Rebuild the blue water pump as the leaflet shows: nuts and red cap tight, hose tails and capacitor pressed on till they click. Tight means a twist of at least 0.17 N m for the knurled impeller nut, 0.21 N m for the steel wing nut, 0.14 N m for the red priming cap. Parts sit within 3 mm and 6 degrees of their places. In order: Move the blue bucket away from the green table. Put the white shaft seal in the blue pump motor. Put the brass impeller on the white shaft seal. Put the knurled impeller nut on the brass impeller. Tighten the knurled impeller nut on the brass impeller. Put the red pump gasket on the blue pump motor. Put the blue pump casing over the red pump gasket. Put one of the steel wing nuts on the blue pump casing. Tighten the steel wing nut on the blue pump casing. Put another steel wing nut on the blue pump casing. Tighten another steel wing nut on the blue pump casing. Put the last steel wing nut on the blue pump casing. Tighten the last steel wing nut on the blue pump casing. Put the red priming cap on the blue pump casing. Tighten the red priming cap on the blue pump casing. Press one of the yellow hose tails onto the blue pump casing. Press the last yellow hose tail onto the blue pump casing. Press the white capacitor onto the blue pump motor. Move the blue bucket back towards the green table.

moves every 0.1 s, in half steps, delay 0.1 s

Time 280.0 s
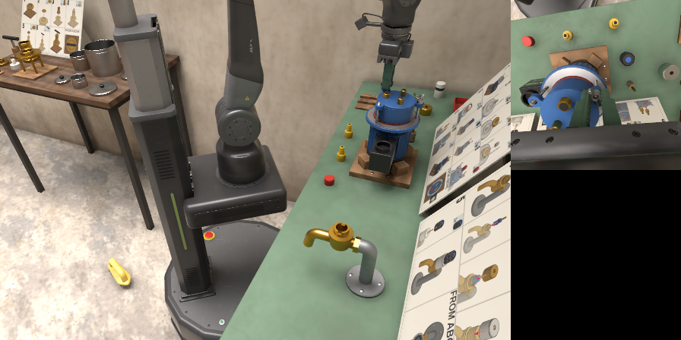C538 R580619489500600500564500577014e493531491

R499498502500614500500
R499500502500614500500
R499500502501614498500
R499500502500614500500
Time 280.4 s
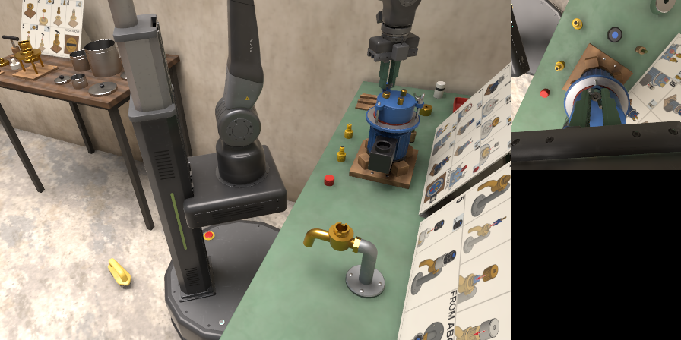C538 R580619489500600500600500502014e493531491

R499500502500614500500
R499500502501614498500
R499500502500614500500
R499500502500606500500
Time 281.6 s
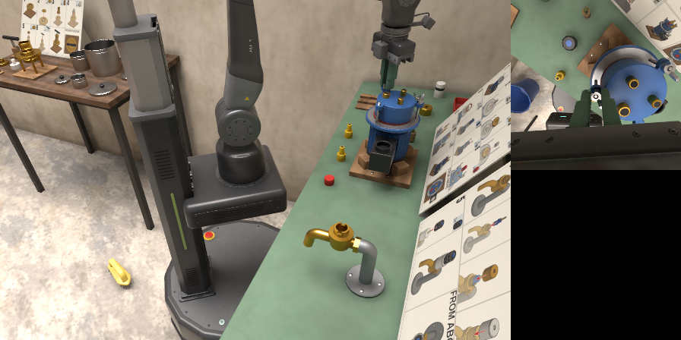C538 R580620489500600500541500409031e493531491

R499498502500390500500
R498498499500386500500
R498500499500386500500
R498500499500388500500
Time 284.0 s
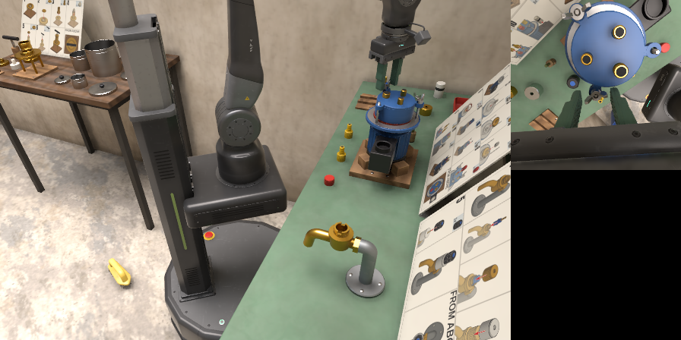C538 R580619489500600500428500431039e493531491

R500500500501388498500
R498498499500394500467
R498498499500434500500
R499500502500476500500
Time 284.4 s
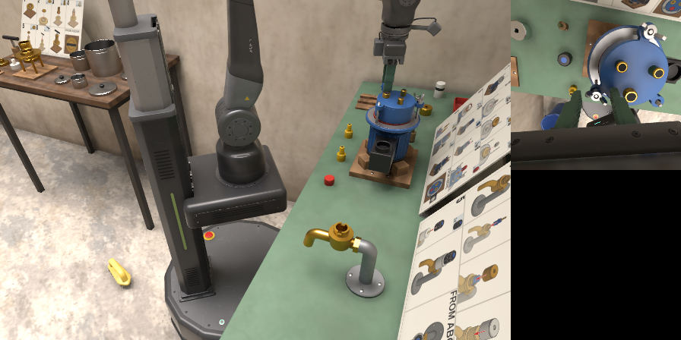C538 R580619489500600500497500400039e493531491

hold
hold
hold
R499498502500510500500
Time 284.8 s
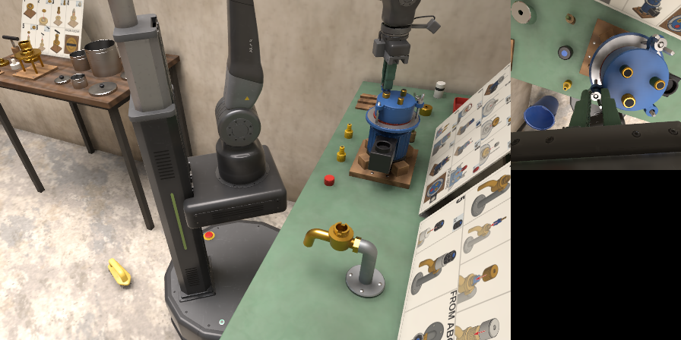C538 R580619489500600500502500400014e493531491

R499498502500548500500
R499498502500590500500
R499500502500612500500
R499500502500616500500
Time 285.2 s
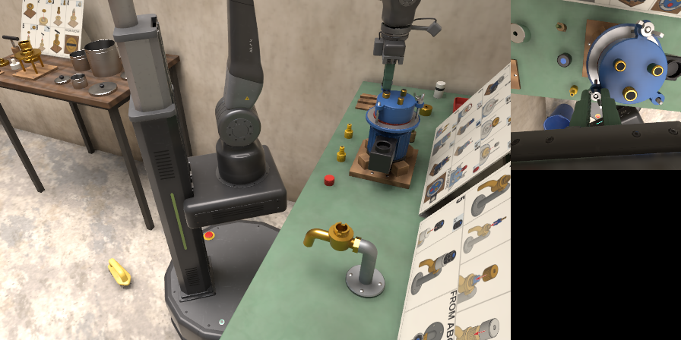C538 R580619489500600500459500409014e493531491

R499500502500616500500
R499500502500616500500
R499500502500616500500
R497500501500614500500
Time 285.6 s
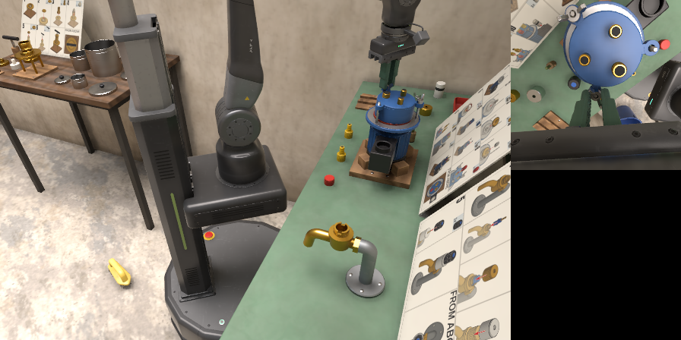C538 R580619489500600500404500472014e493531491

R497500501500614500500
R497500501500616500500
R499500502500616500500
R499500502500614500500
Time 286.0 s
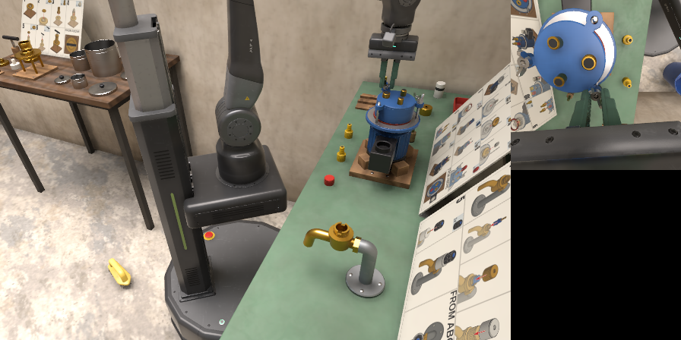C538 R580619489500600500416500554014e493531491

R499500502500614500500
R499500502500614500500
R497500501500614500500
R497500501500614500500
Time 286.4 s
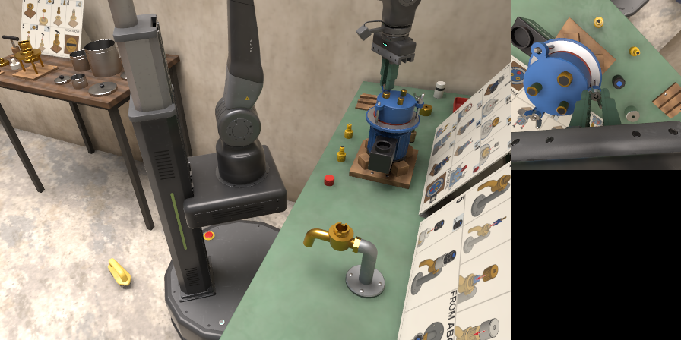C538 R580620489500600500485500599014e493531491

R497500501500614500500
R497500501500614500500
R497500503500616500500
R497500503500616500500
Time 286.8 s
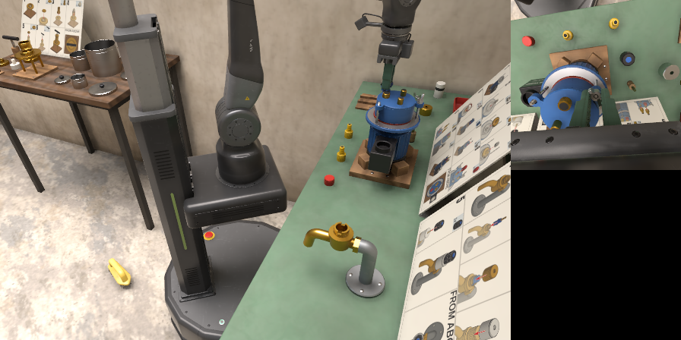C538 R580620489500600500564500577014e493531491

R497500503500614500500
R499500504500614500500
R499500504501614498500
R499500504501614498500
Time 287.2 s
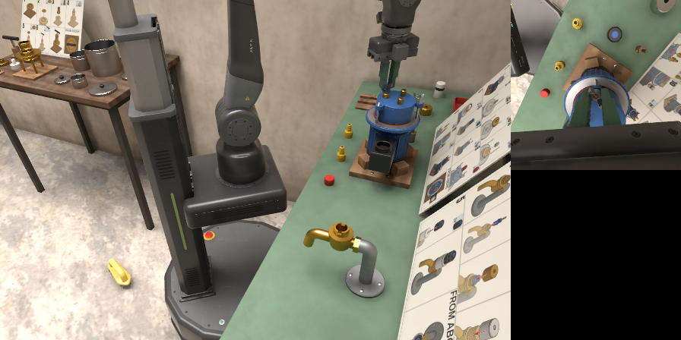C538 R580620489500600500600500502014e493531491

R499500504502614501500
R499500504502616501500
R499500504500616500500
R499500504501606498500
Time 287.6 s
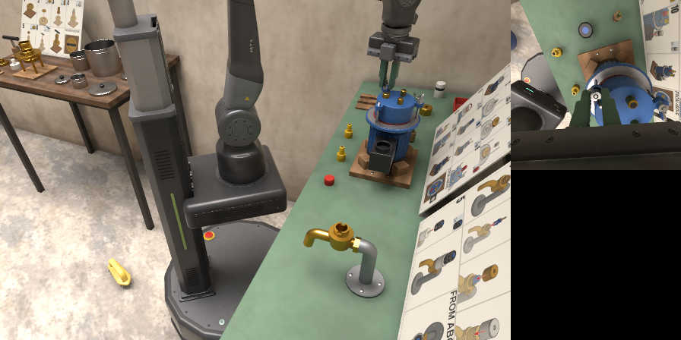C538 R580620489500600500567500426014e493531491

R499500504501566498500
R499500504500526500500
hold
hold
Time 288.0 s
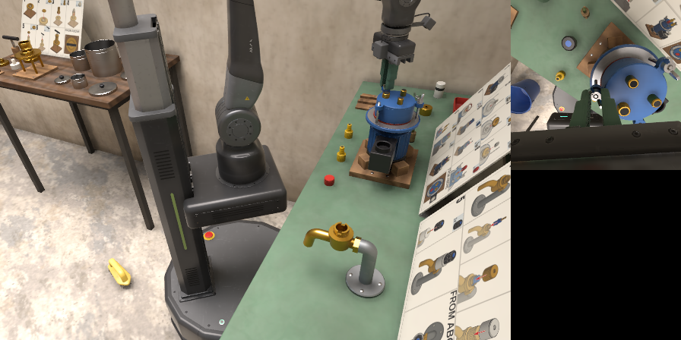C538 R580620489500600500532500405014e493531491

hold
R499500502500500500500
hold
hold
hold
R500500500500500500500
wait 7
R499500502500496500525
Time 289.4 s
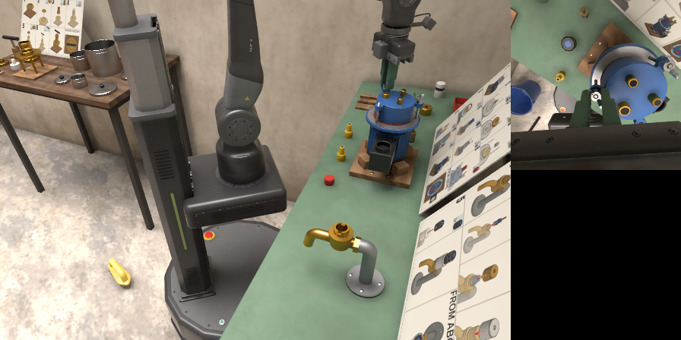C538 R580620489500600500531500405014e493531491

R499500502500484500500
R499500502502446501500
R499500502502406501500
R500500500500390500500
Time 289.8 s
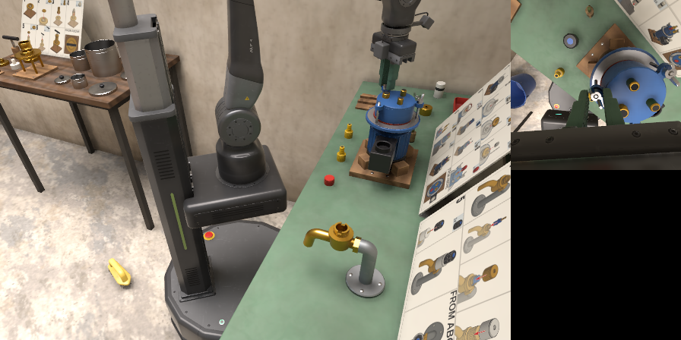C538 R580620489500600500556500417039e493531491

R498500499501388498500
R498500499501386498500
R500498500500386500500
R500500500500386500500
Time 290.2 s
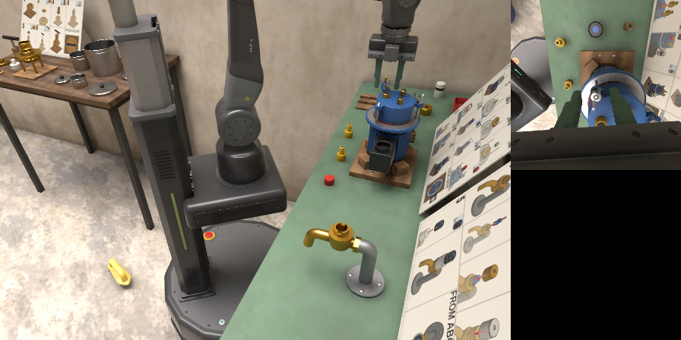C538 R580620489500600500599500488039e493531491

R500500500500388500500
R498498499500388500500
R500498500500386500500
R500500500500386500500
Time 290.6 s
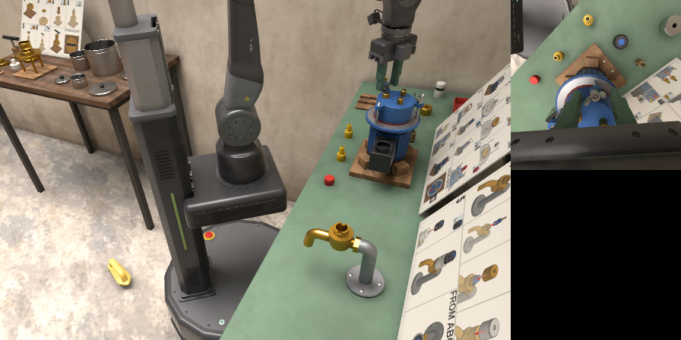C538 R581620489500600500575500566039e493531491

R497500501500388500500
R497500501500388500500
R498498499501386498500
R498498499501386498500
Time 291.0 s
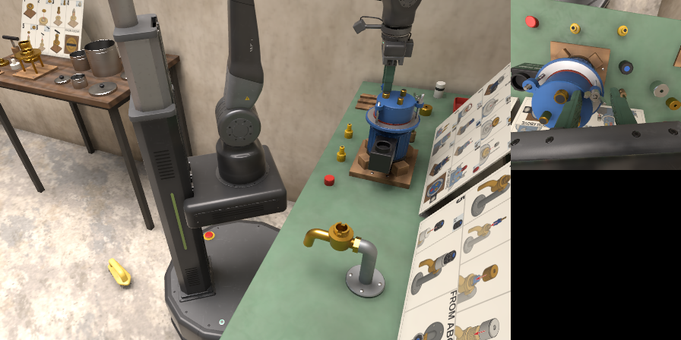C538 R580620489500600500500500600039e493531491

R498500499498388499500
R500500500498388499500
R500500500500386500500
R498498499500386500500
